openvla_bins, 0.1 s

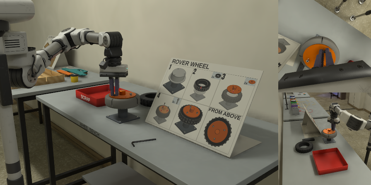R -104 1 1243, 1 97 25, -99 -3 17, 9. Base. Camera 438, 0 -97 -25

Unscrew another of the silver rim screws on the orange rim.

128 128 128 127 84 116 1 128 128 128
